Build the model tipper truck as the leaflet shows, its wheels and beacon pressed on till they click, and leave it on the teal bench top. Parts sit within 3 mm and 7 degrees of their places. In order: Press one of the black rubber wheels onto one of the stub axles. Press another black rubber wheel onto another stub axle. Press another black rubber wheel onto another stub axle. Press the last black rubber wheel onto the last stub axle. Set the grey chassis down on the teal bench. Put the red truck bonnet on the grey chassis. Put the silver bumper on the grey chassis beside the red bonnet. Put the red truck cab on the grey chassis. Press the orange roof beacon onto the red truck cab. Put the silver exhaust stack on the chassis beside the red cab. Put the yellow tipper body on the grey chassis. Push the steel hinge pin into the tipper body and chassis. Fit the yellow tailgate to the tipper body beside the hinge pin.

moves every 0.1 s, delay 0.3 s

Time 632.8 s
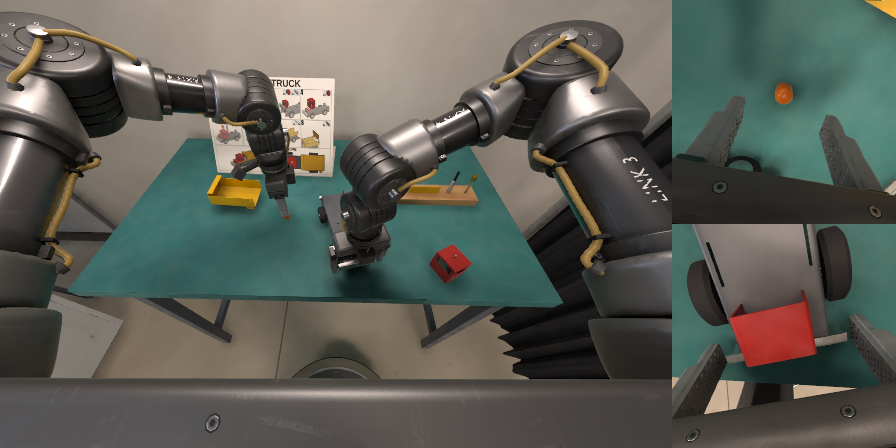C553 R515623316499600505596500527104e568527328 L465620361501600500483500599064e419527326 E500552

R521475500499515500500
R527486500499519500500
R529495500499519500500
R528498500499519500500
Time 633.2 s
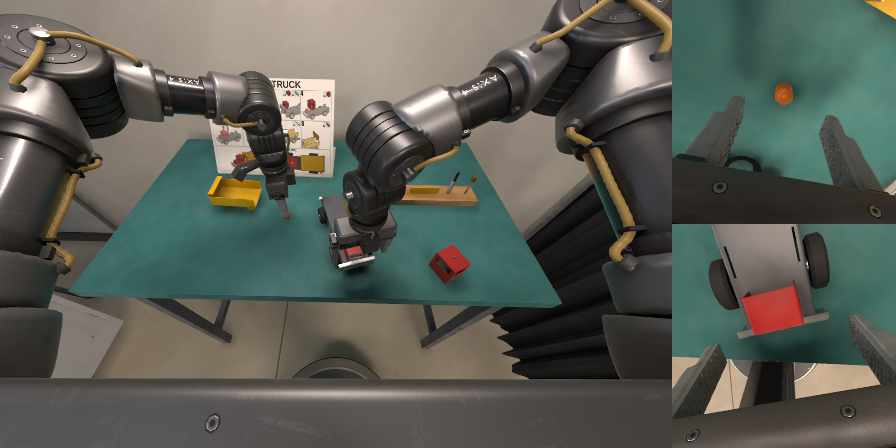C552 R517611316499600505598500521104e575517325 L465621361501600500483500599064e420528326 E500552

R528499500499520500500
R528499499499520500500
R528499499499519500500e528498491
R527499500499519500500
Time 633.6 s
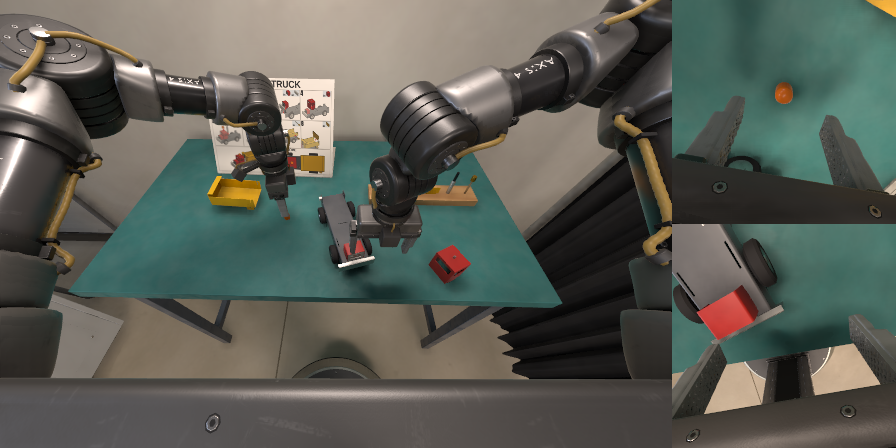C552 R528609317500600504600501494104e586516323 L465621361501600500483500599064e419528326 E500552

R527499500499520500500
R527499499499520500500
R528500499500519500500
R528500499500519500500
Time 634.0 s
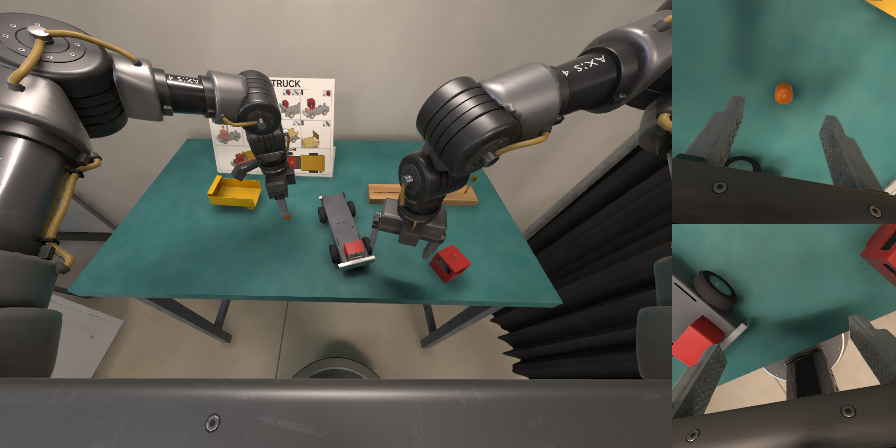C552 R539608317500600503594501467104e597516319 L465620361501600500483500599064e419527326 E500552

R529500499499520500500e527495485
R529499499499520500500e525489482
R528498499499519500500
R526498498499518500500
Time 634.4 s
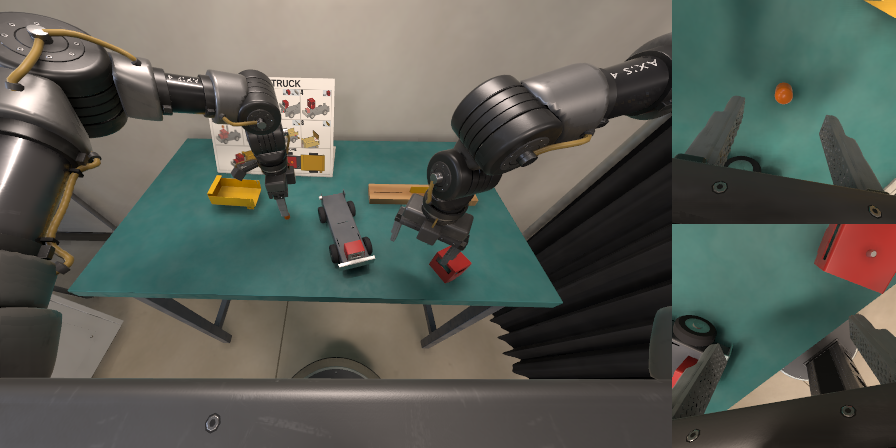C552 R550608316500600502582501443104e609516315 L465620361501600500483500599064e419527326 E500552

R523499499499516500500
R521500500500515500500
R517500500500513500500
R514500500500510500500
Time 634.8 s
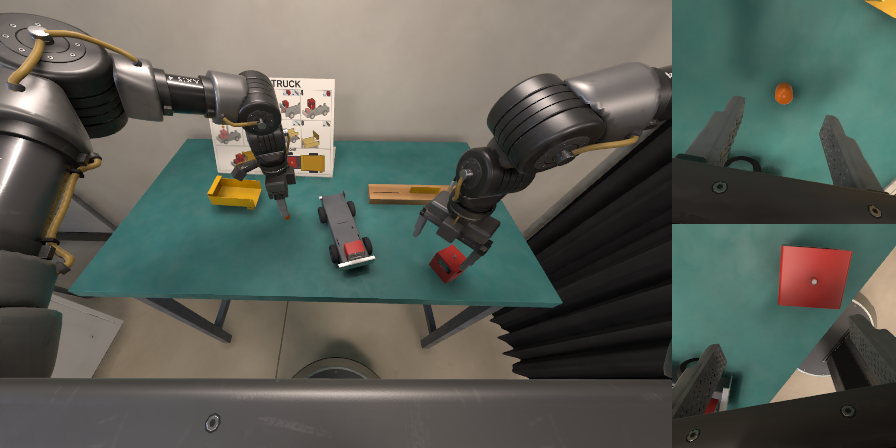C552 R561607316500600500565500424104e619515308 L465621361501600500483500599064e419528326 E500552

R512501500499508500500e509500492
R510501501500507500500
R508501501500506500500
R505503500500504500500
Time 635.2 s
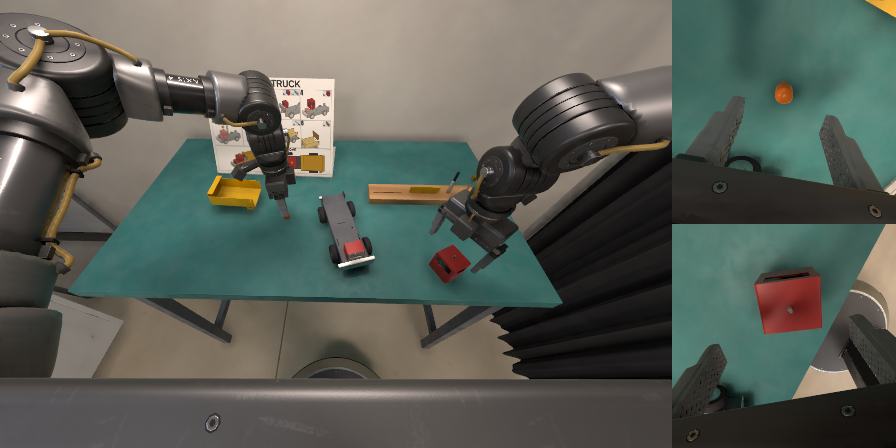C552 R568607316500600500551500414104e624516304 L465621361501600500483500599064e419528326 E500552

R503504499
hold
R500501500
hold
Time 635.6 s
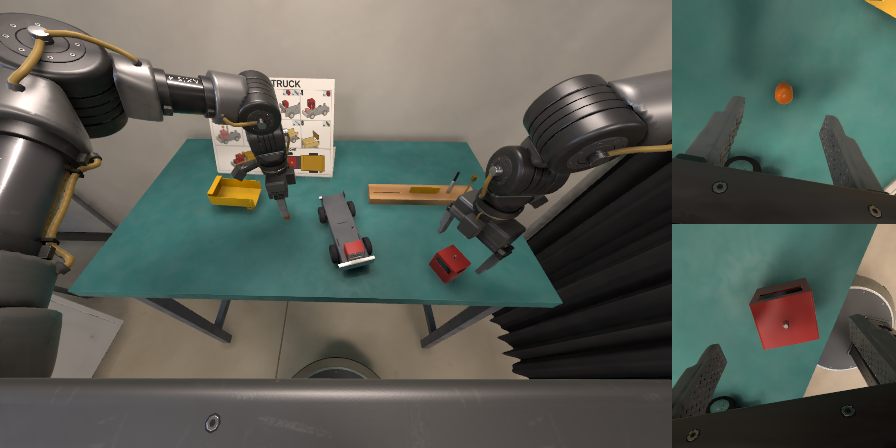C552 R571608316500600500544500410104e626517303 L465621361501600500483500599064e419528326 E500552

hold
R500505500500500500476
R500510500
R500514500
R500515499
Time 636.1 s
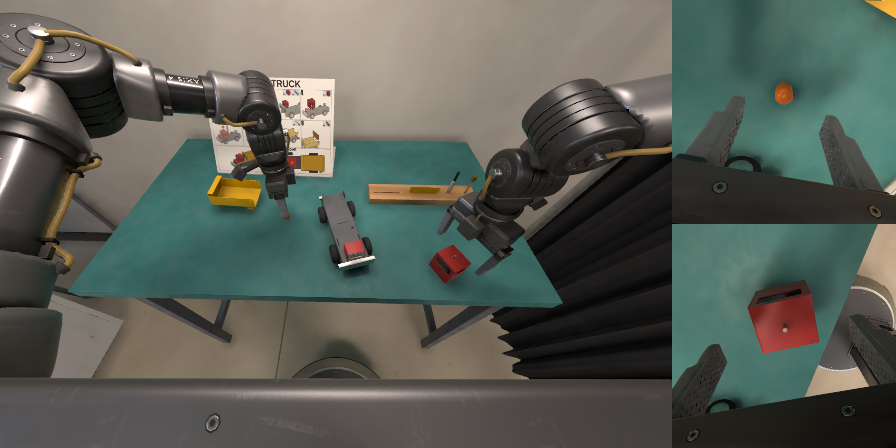C552 R571609316500600500545500410104e626518303 L465621361501600500483500599064e419528326 E500552

R500516499500500499500
R500516499
R500515499
R500514499
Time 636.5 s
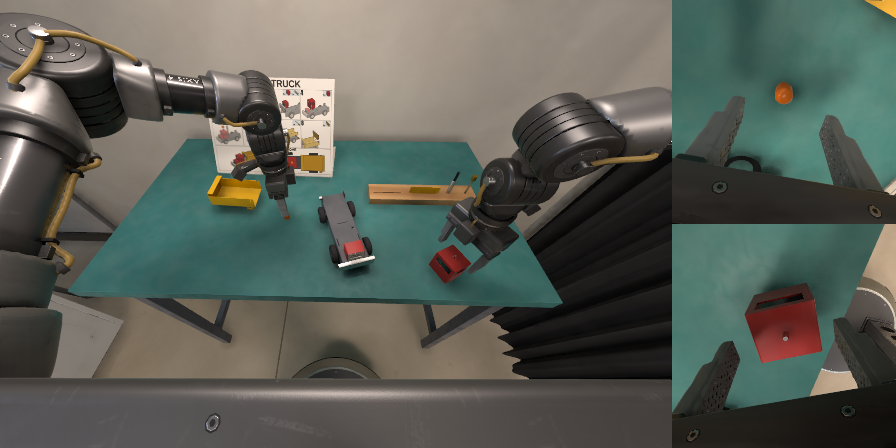C552 R571615316500600500545500410080e626522305 L465621361501600500483500599064e419528326 E500552

R500513500
R500511500
R500509500
R500507500
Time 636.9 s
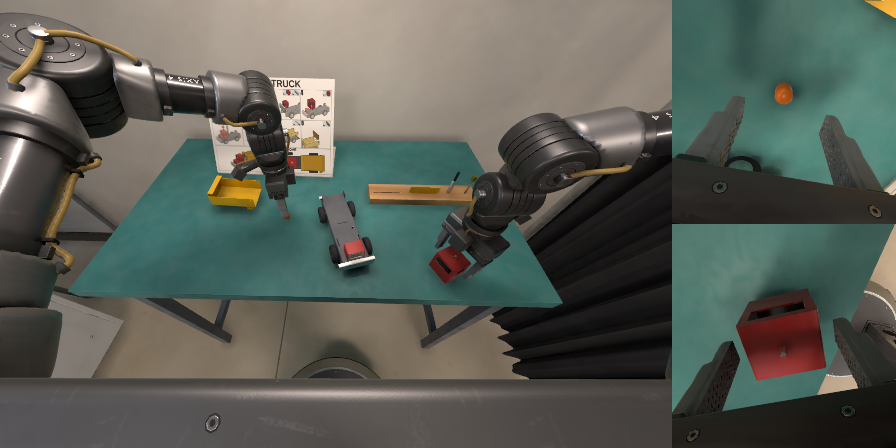C552 R571621316501600500545499410080e625526308 L465621361501600500483500599064e419528326 E500552

R500506500
R500505500
hold
R500501500
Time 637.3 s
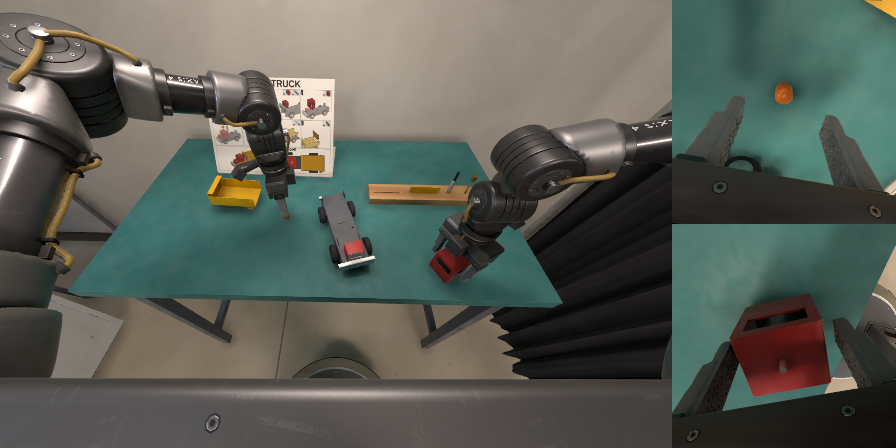C552 R571624316501600500545499410080e625529309 L465621361501600500483500599064e419528326 E500552

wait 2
R500500500500500500460
R500500500500500500460
R500500499500500500460
R500500499500500500460
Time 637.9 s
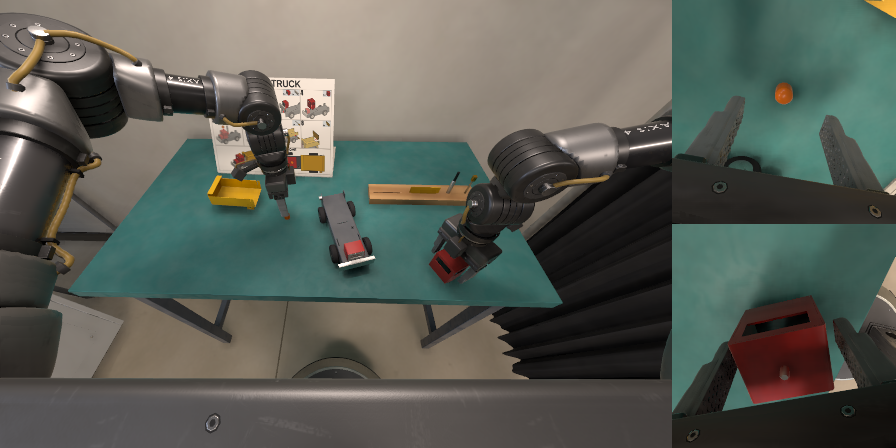C552 R571625316501600500545499410080e625530309 L465621361501600500483500599064e419528326 E500552

R500500500500500500460
R500499500500500500490
R500499500500500500490
R500500500500500500490
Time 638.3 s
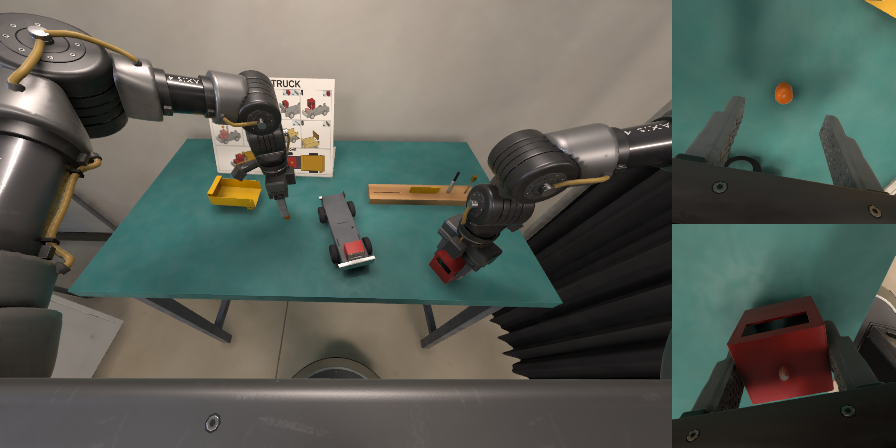C552 R571625316501600500545499410059e625530309 L465621361501600500483500599064e419528326 E500552

R500500500
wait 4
R500492499 L500501500500500500476
R500483499e501484494 L500502500
R499471500 L499504499
R496464501500497500500 L499504499
R489465503500491500500 L499505499
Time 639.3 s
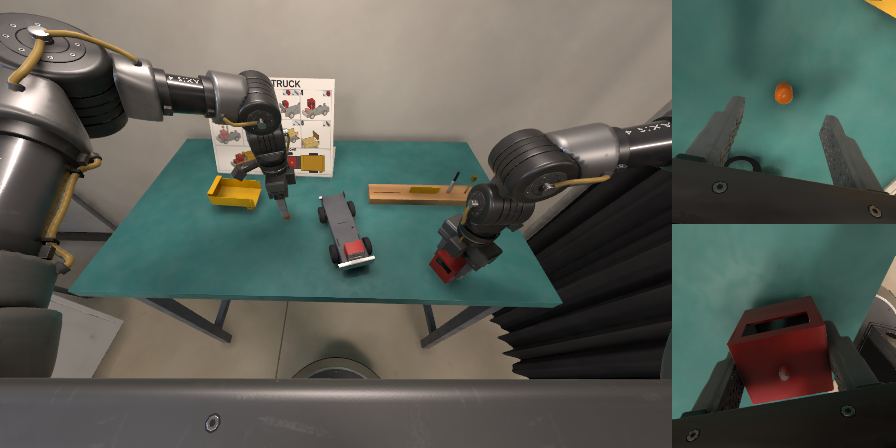C553 R571623316501600500545499410059e625527308 L465621361501600500483500599053e419528326 E500552

R481472505500485500500 L500505500
R476483506500482500500 L500505500
R476490507500480500500 L499505500500499500500
R476496507500480500500 L499505499
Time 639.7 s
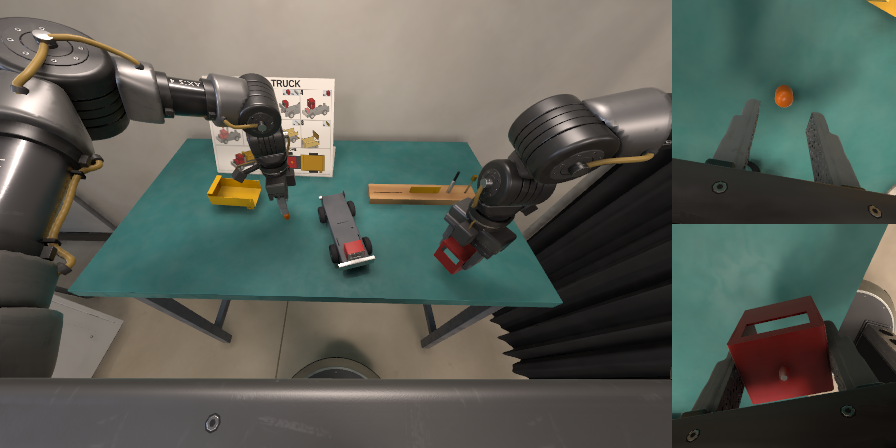C552 R569611317501600500551500414059e622517306 L464622361501600500483500599040e419529327 E500552

R476497507499480500500e476494513 L499505499
R476498507499481501500 L499504500
R476497507500481501500 L499505500
R477497506500480500500 L500505500
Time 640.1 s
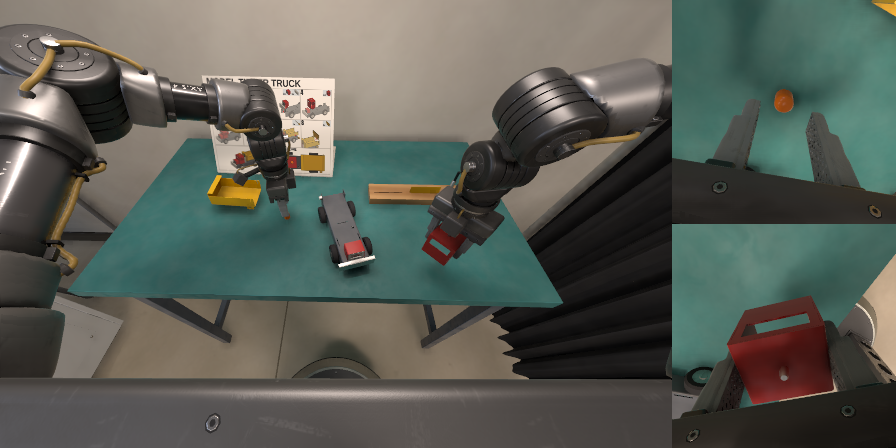C552 R559607319501600500572499431059e613514311 L464624361501600500482500598040e419530327 E500552

R477496506500480500500 L500505499
R477496506500480500500 L500504499
R477496506500481501500 L500504499
R477496506500481500500e477494506 L500504500
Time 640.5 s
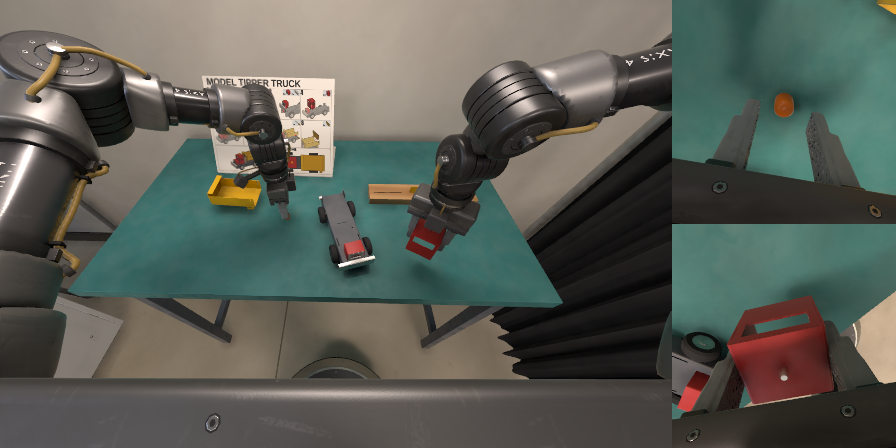C552 R550606322501600499588499453059e604513315 L464627361501600500482500598040e419532327 E500552

R478497507500481500500 L500504500
R478498507500480500500 L500504499
R477498507500480501500 L499503499
R476497507500481500500 L500503500
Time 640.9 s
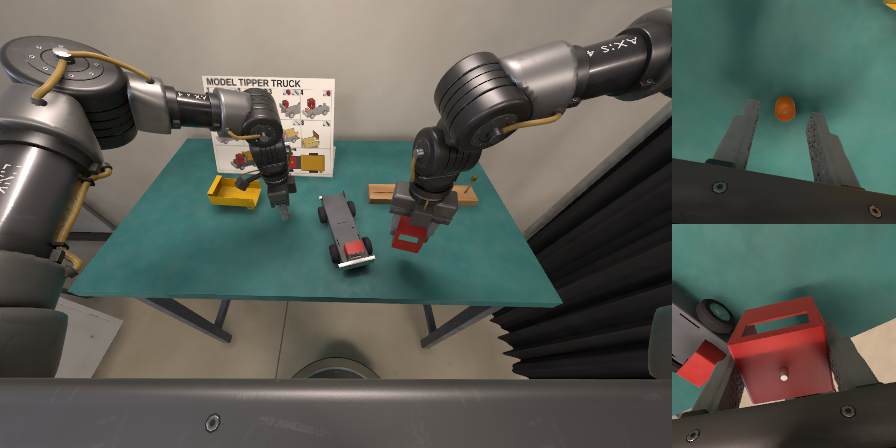C552 R540604324501600499598499478059e595511318 L464628361501600500482500598040e419533327 E500552

R474497508500481500500 L500503500
R472498508500482500500 L500503500
R470499508500484501500 L499503500
R472500506501489500500e472497503 L499503500
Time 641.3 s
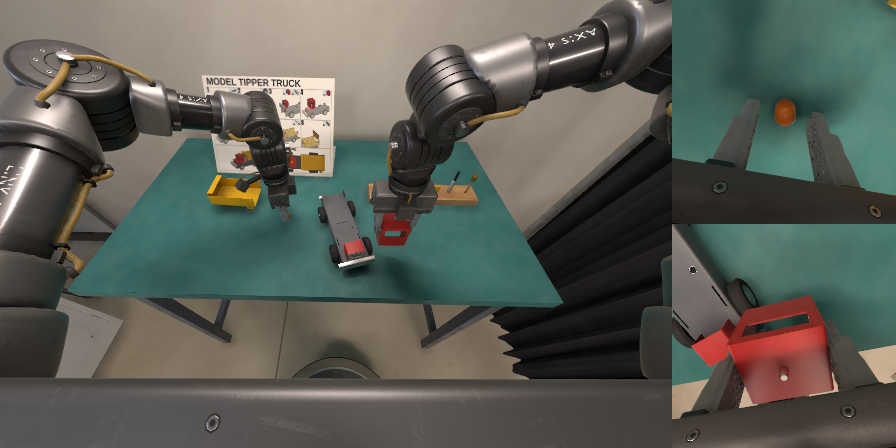C552 R531603327501600499600499505059e586510320 L464629360501600500482500598040e419534327 E500552

R475501505501494500500 L500503500
R479501504500497500500 L500502500
R482502504 L500502500
R487502504 L500502500
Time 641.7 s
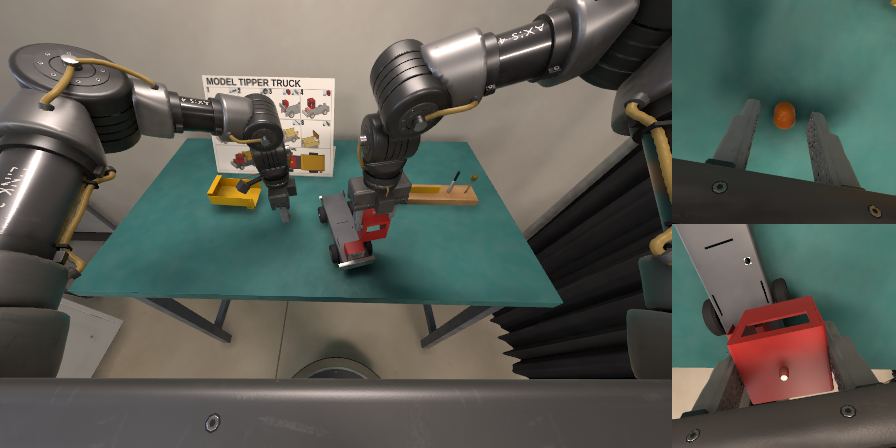C553 R520603330501600500597499525059e575510321 L464631360501600500482500598040e419535327 E500552

R489502503 L500502500
R491500502 L500501500
R492500501 L500501500e503497500
R493500501 L500501500
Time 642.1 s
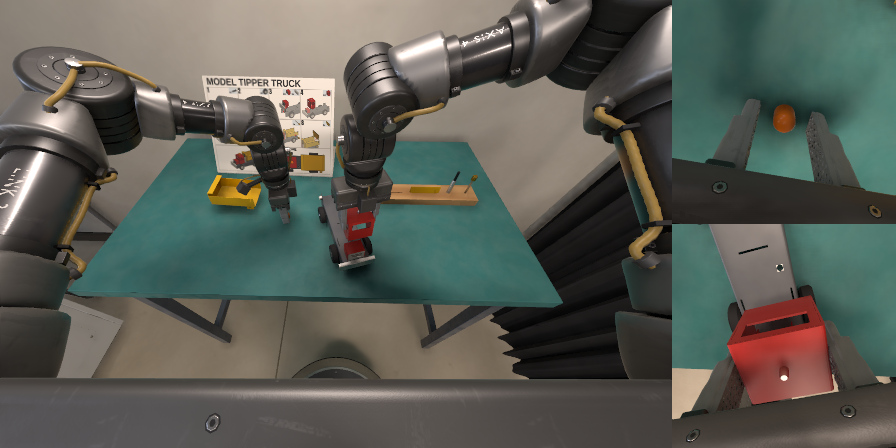C553 R513604331501600499596499526059e569511322 L464632360501600500482500598040e419535328 E500552

R494500501 L500501500
R496500501
hold
hold
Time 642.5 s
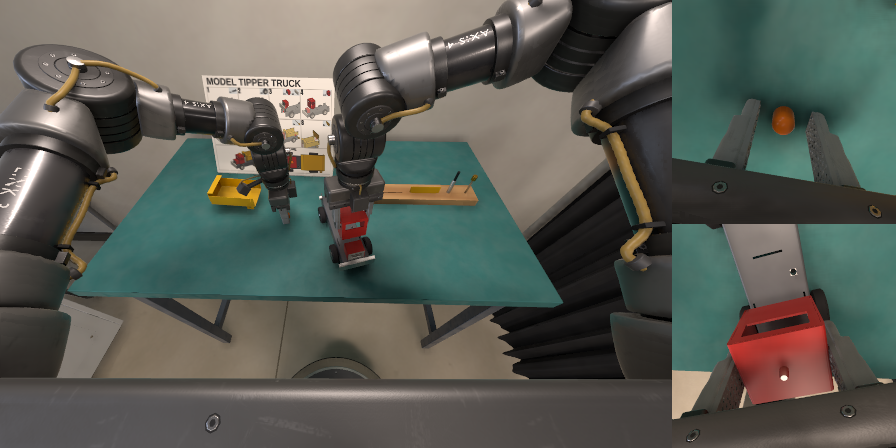C552 R510604332501600499596499526059e566512323 L464632361501600500482500598040e420535328 E500552

hold
R501501500 L501500500500500501460
R502503500
R502506500 L500500500500500500500
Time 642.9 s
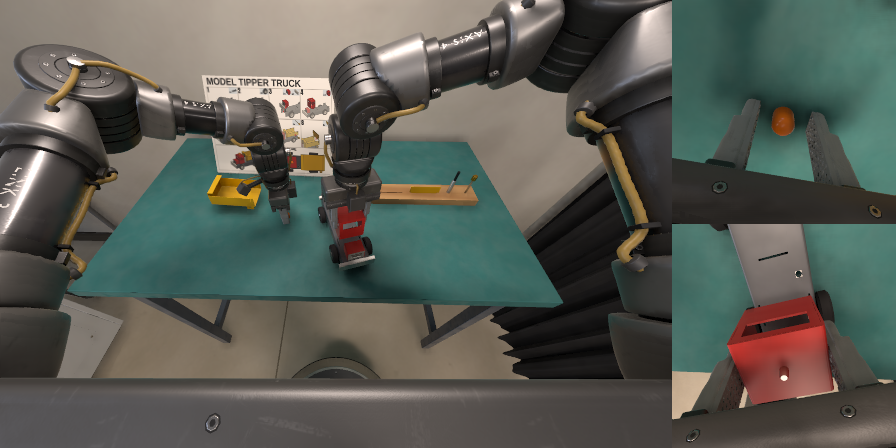C552 R509604332501600499596499526059e566512323 L464632361501600500482500598040e420535328 E500552

R501507500
R500507500
R500507499501499500500
R500507500
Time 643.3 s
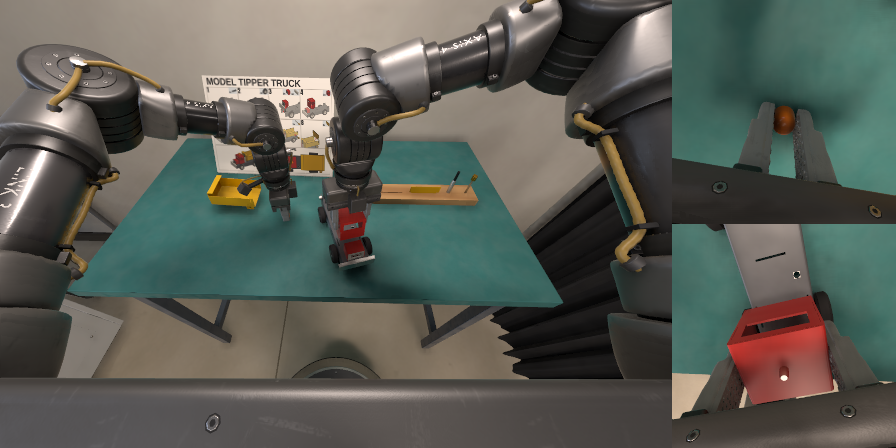C552 R510606332501600499596499526059e566513323 L464632361500600500482500598017e420535328 E500552

R501506500
R501505500
R501505500
R500505500
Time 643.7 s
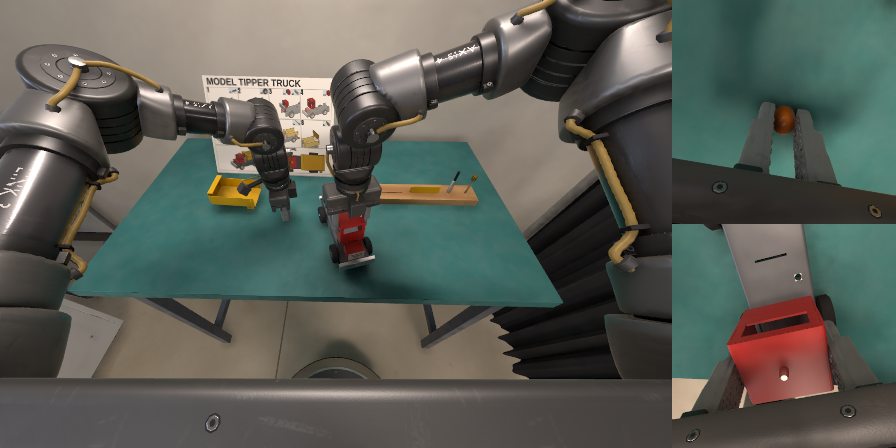C552 R510609332501600500596499527059e566515324 L464632361500600500482500598017e420535328 E500552

R500505500
R500504500
R500503500
R500502500
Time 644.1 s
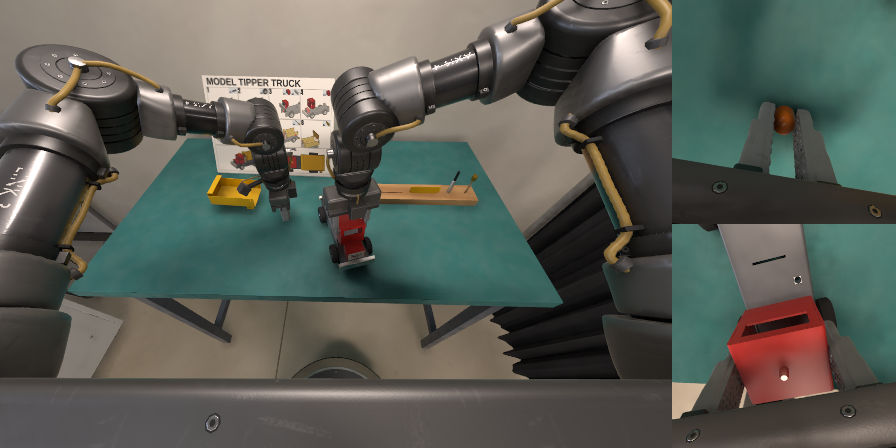C552 R510611332501600500596499527059e566516325 L464632361500600500482500598017e420535328 E500552

R500502500
hold
R500501499
R500501499
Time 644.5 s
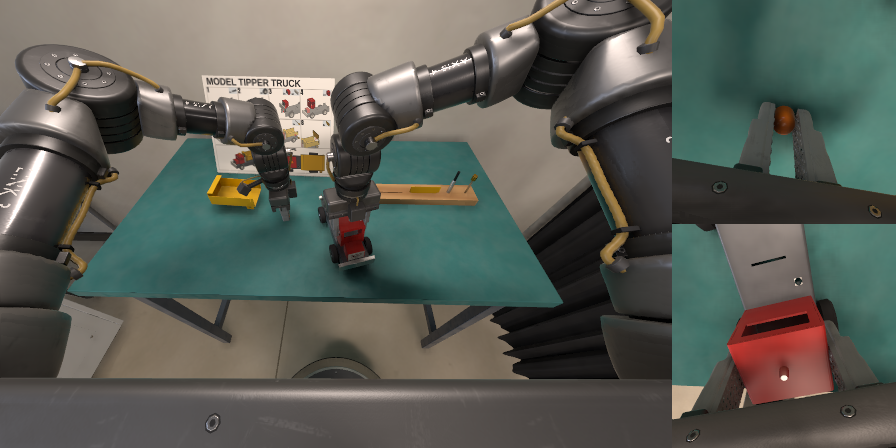C552 R510612333501600500596499527059e565517325 L464632361500600500482500598017e420535328 E500552

hold
R500501500
hold
hold
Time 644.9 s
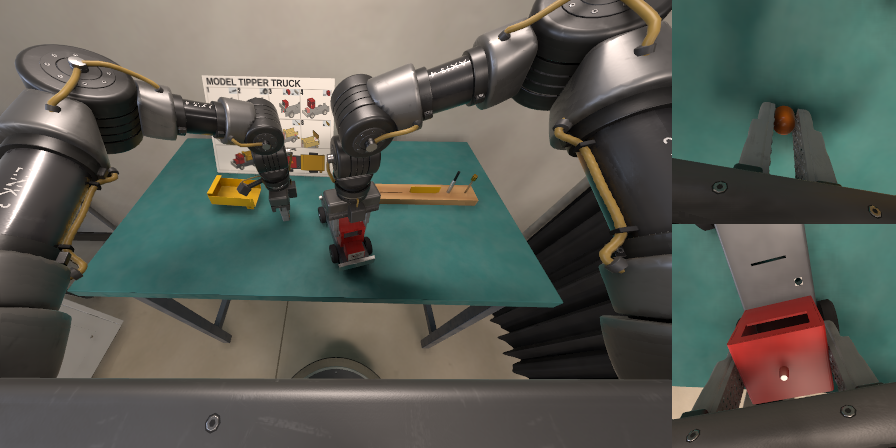C552 R510613332501600500596499527059e565518325 L464632361500600500482500598017e420535328 E500552

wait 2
R500500500
hold
R499501500500501500500
R499501499
R500501499
hold
R501501500
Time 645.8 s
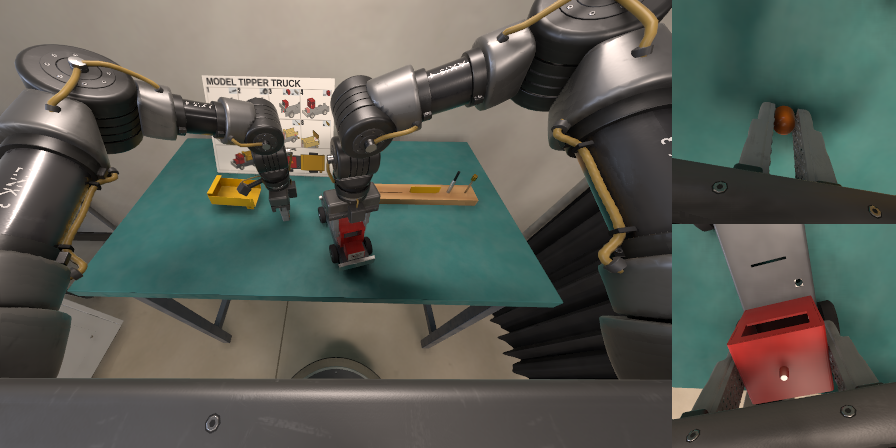C552 R510613333501600500596499526059e565518325 L464632361500600500482500598017e420535328 E500552

R500502500
hold
hold
L500500500
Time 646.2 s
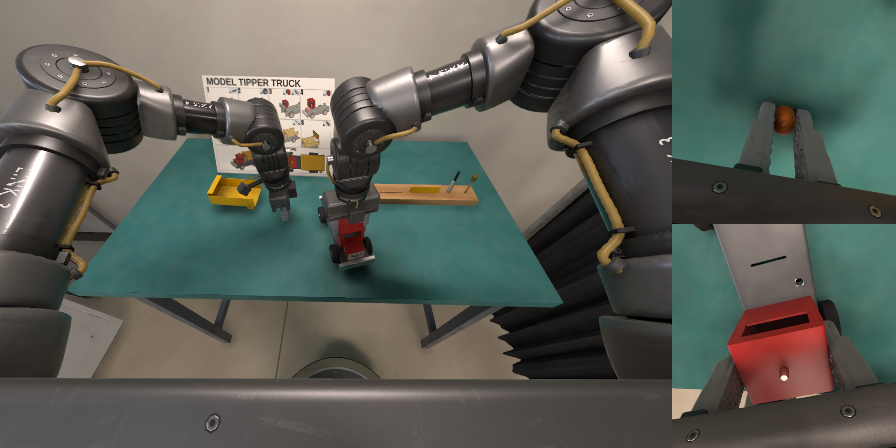C552 R510614332501600500596499526059e565518326 L464632361500600500482500598017e420535328 E500552

R501501500
hold
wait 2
R500500499
hold
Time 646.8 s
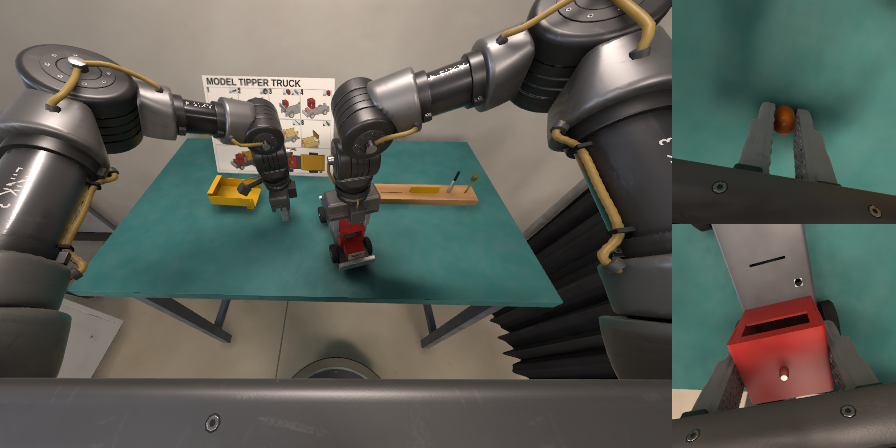C553 R510614332501600500596499526059e565518325 L464632361500600500482500598017e420535328 E500552

hold
R500500500
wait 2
R500500500
R500501500
R500502500
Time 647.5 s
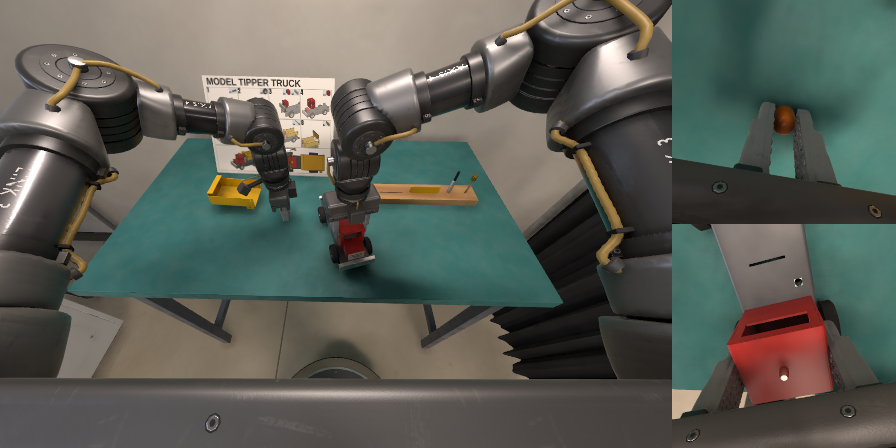C552 R510614332501600500596499526059e565519326 L464632361500600500482500598017e420535328 E500552

hold
R500502500
hold
R500502500
hold
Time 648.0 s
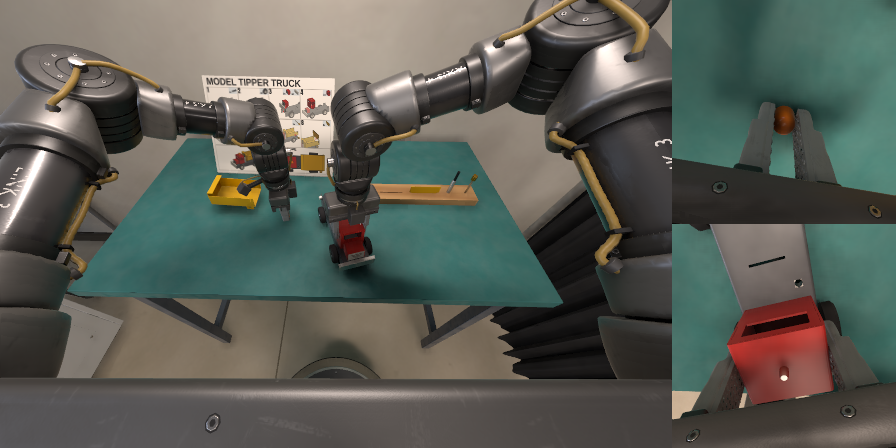C552 R510615332501600500596499526059e565519326 L464632361500600500482500598017e420535328 E500552

R500502500
hold
R500501500
R500501500
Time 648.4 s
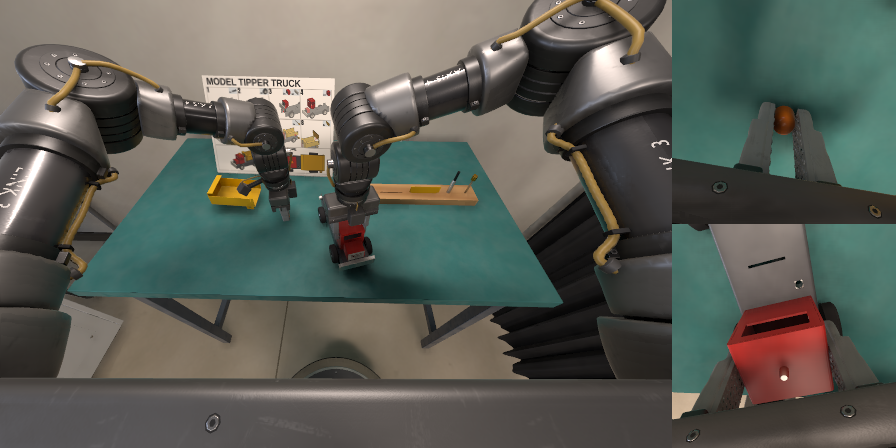C552 R510616332501600500596499526059e565520326 L464632361500600500482500598017e420535328 E500552

hold
hold
R500502500499500500521
hold
R500501500
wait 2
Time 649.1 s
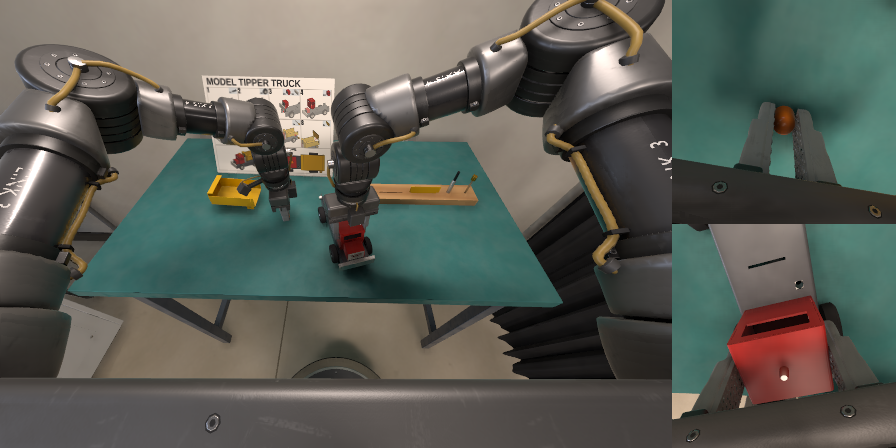C552 R510616333501600499596500526067e565520326 L464632361500600500482500598017e420535328 E500552

hold
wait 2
R500492500
R500482501e501484495
R500469501
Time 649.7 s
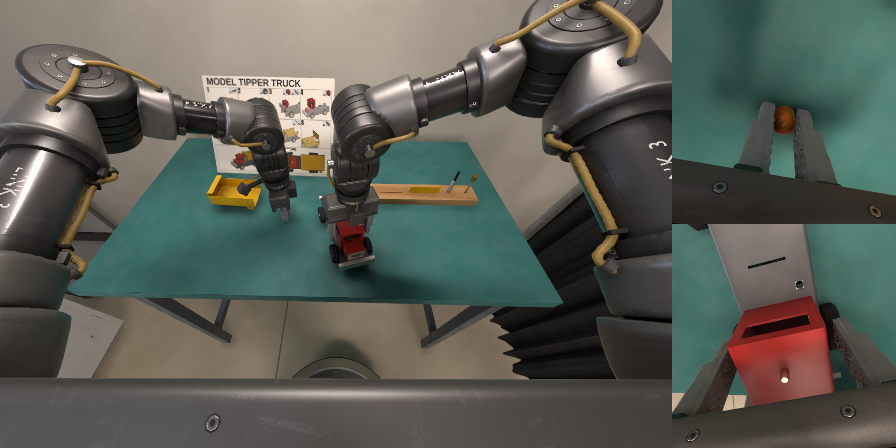C552 R510616333501600499596500526080e565520326 L464632361500600500482500598017e420535328 E500552

R503463501
R513463507
R526470515 L501498500
R536484522500500500500 L501491500
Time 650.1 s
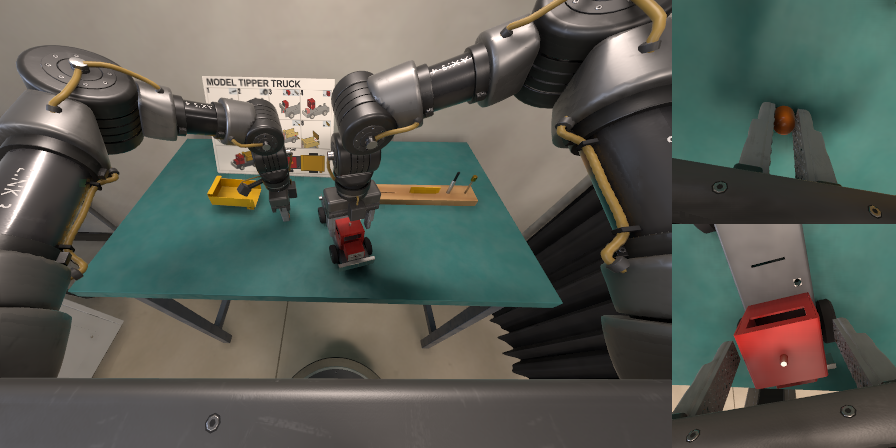C552 R510608333501600499596500526080e567513323 L464633361500600500482500598017e420535328 E500552

R543495526 L501483500
R545501527 L500472499
R545501526 L500464499
R544501526e527501494 L500456499
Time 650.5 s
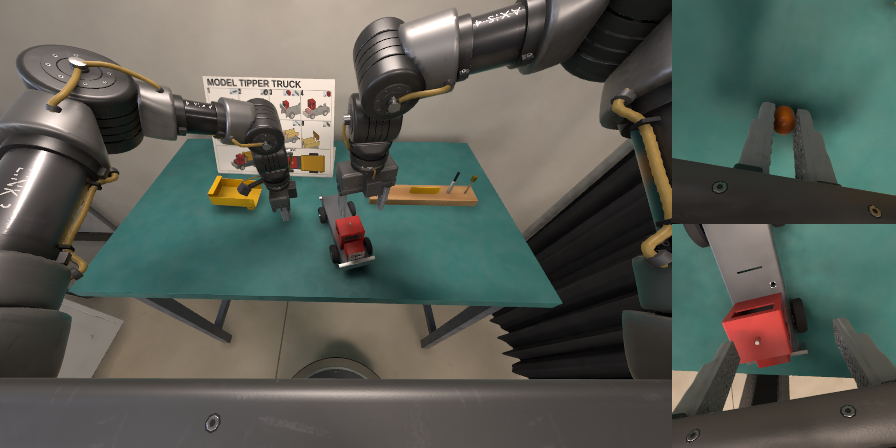C552 R521598339501600500596500526080e578508321 L464631361500600500482500598017e420533327 E500552

R545501527 L501453498
R544502527 L511455492
R543502527 L522462486
R543503527 L533473480e521478496
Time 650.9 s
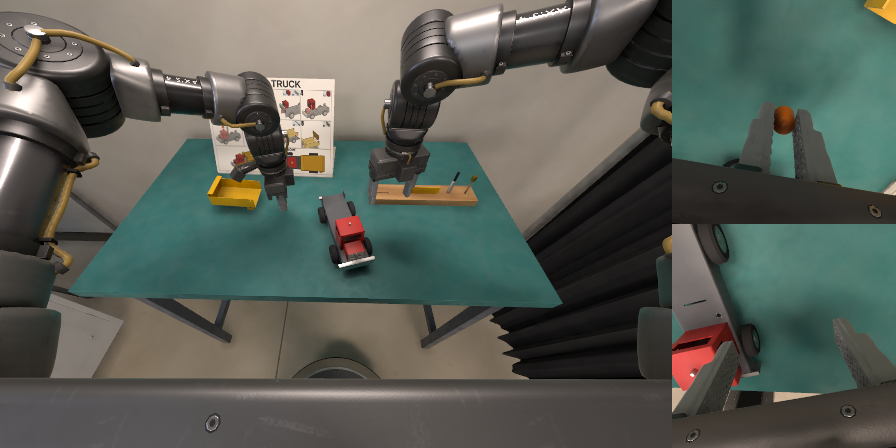C552 R539599350500600499596500527080e589509319 L464616360501600500482500598017e418523324 E500552

R544503527 L539482476e528477495
R544503527 L543488475
R544502526501499500500 L543489475
R542501525 L541490477e530491498
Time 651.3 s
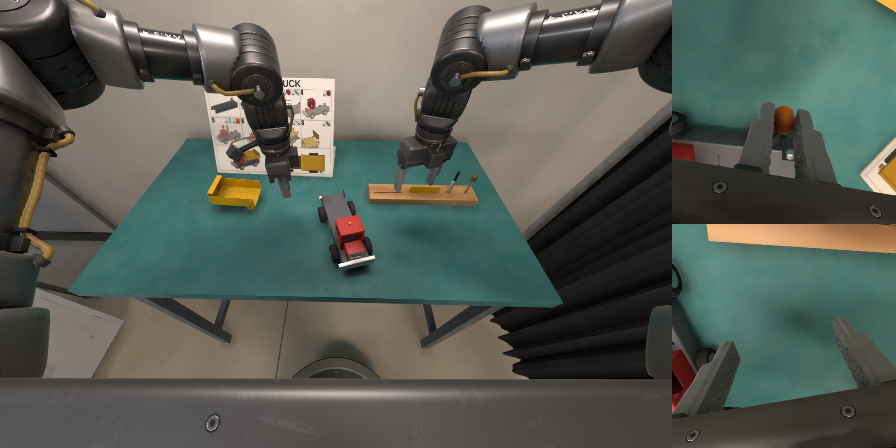C552 R556600361500600499596500527080e596511318 L473602354500600500482500598017e425513322 E500552

R540501524 L538493477
R535501522 L534496479
R530502519e499512505 L530498482
R524504516 L525500486
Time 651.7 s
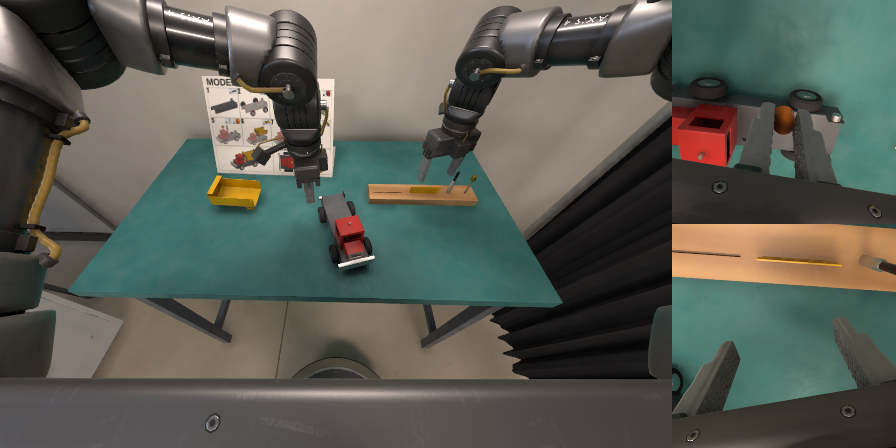C552 R573601372500600500596500527080e599514318 L490598345500600500482500598017e437509321 E500552

R520506513 L521502488500500500500
R517505511 L517502490
R514505509 L514502491
R511504507 L512501493
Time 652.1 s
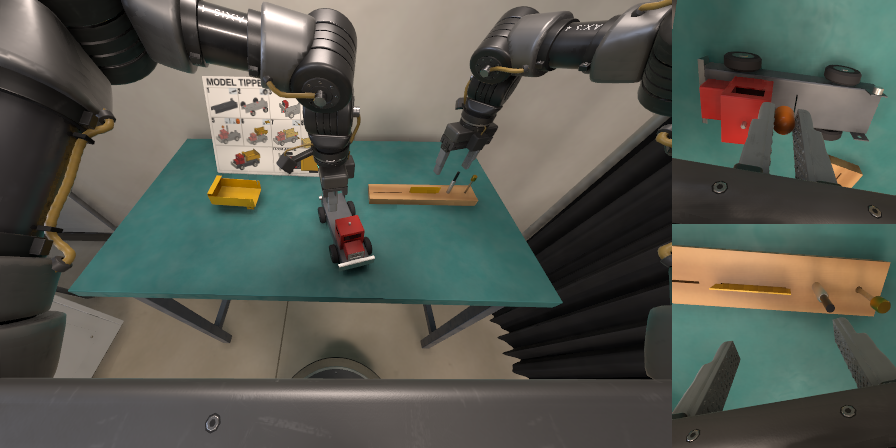C552 R584601379500600500596500527080e599518320 L501597338500600500482500598017e446509321 E500552

R510503506 L511502494
R508503505 L509501495
R506502504 L507501495
R505502503 L505501495
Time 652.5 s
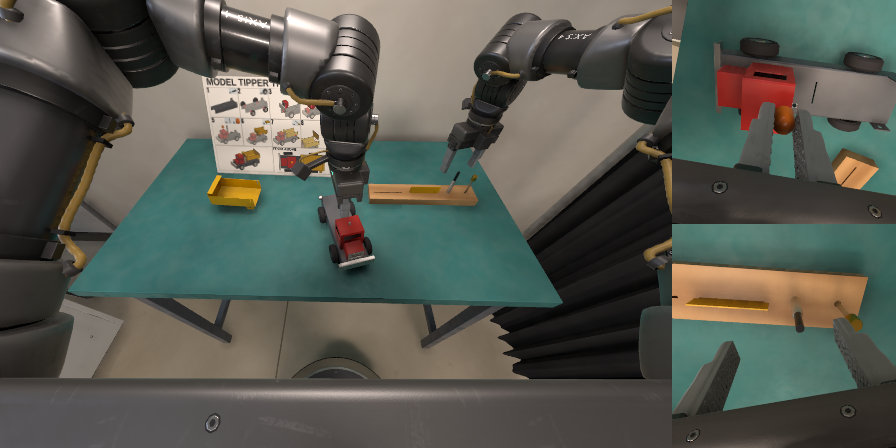C552 R590603382500600500596500527080e597520321 L507598335500600500482500598017e450510321 E500552

R504501503 L504501496
R503501502 L503501498
hold
hold
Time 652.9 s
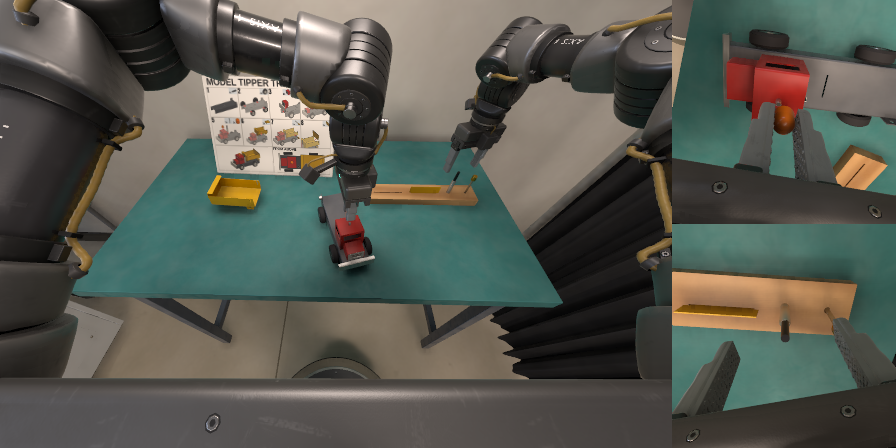C552 R592604384500600500596500527080e596522322 L510599333500600500482500598017e452511320 E500552

hold
hold
R499501499500500500460 L498501498
R498504498500500500460 L497502498
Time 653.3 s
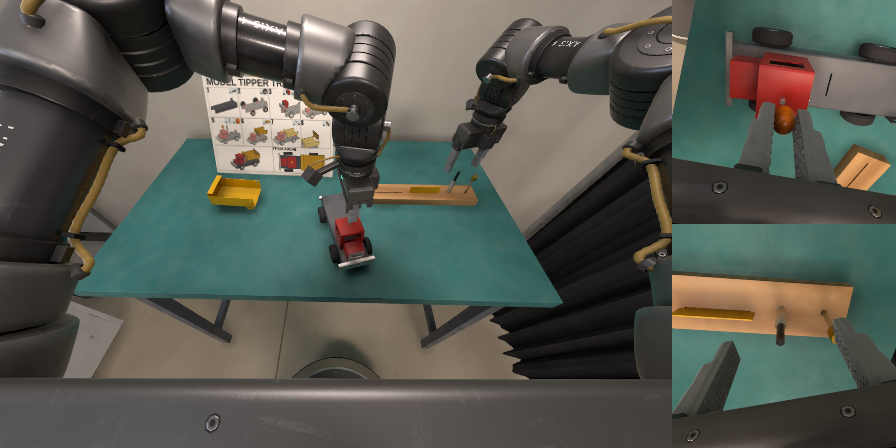C552 R593605384500600500596500527080e596522322 L511599333500600500482500598017e453511320 E500552

R498506498500500500460 L498503498
R498507498500500500469 L499504499
R498508498 L500504500
R499508498 L500504500
R500508498 L499503500
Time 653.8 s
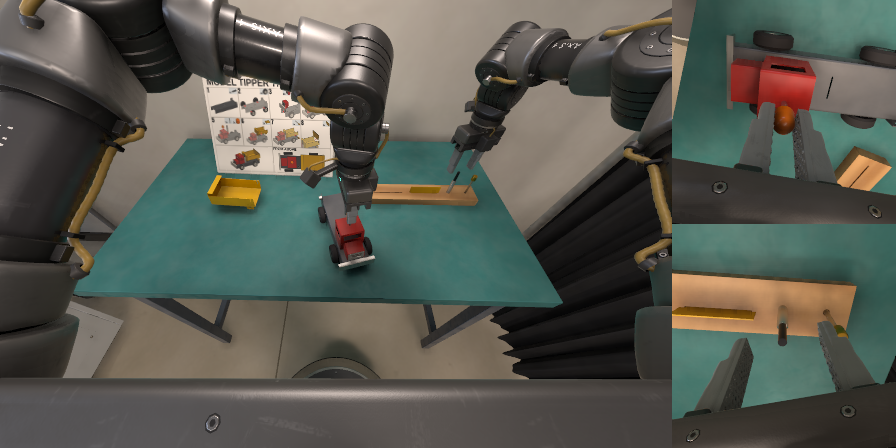C552 R593606384500600500596500527041e597523322 L510600332500600500482500598017e452512321 E500552

R500508499 L499503500
R500507499 L499502500
R500506500 L500502500
R500505500e503507501 L500502500
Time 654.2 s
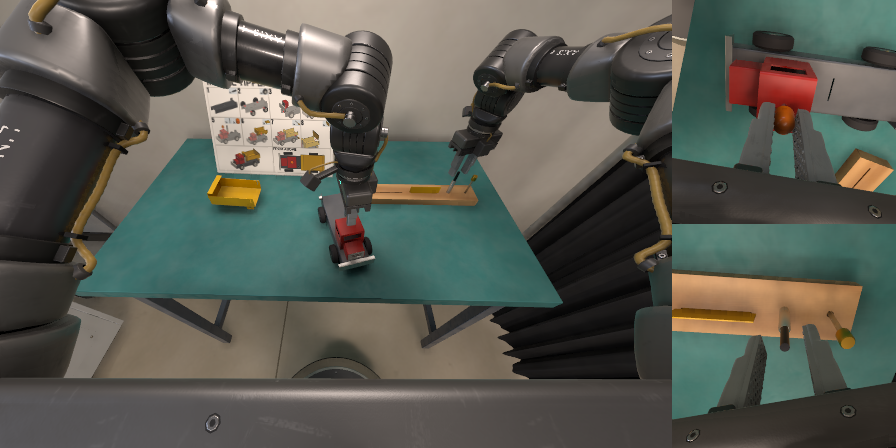C552 R592610383500600500596500527032e599525322 L510601332500600500482500598017e452513321 E500552

R500505500 L500502500
R500505499 L500502500
R500504500e503507501 L500502500
R500503500
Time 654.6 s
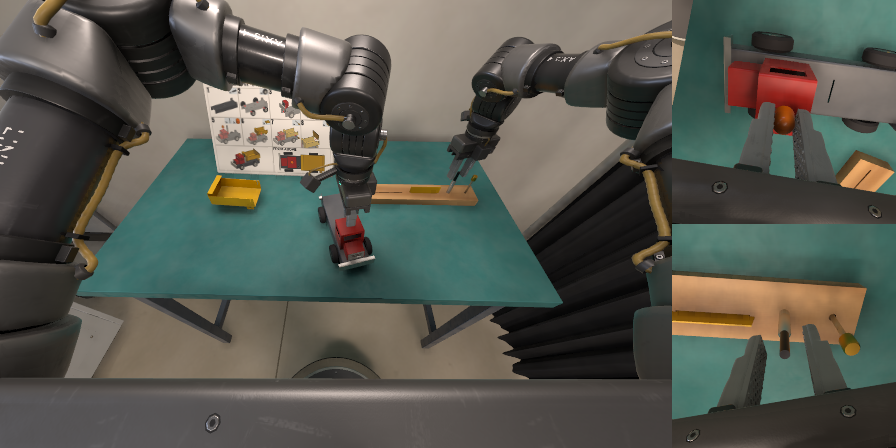C552 R592612383500600500596500527032e599527323 L510602333500600500482500598017e452513322 E500552

R500503500 L500501500
R500503500
L500501499
R500501500
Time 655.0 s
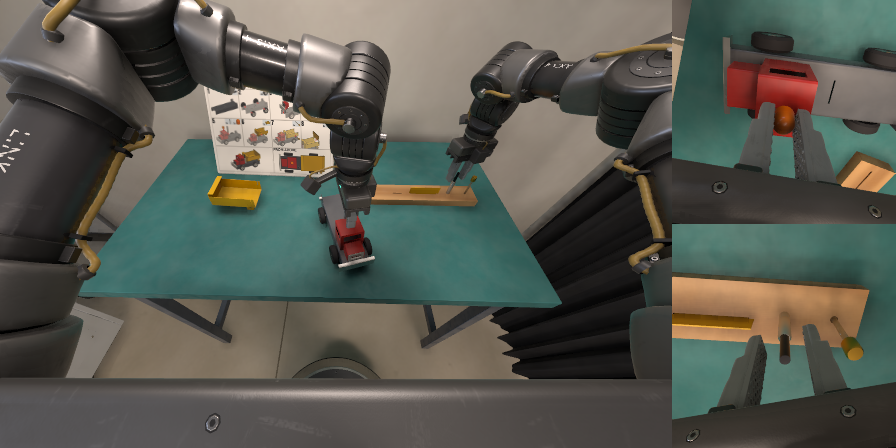C552 R592615383500600500596500527032e600530323 L510604333500600500482500598017e452514322 E500552

hold
hold
hold
R500499500500500500468 L500500500500501500500
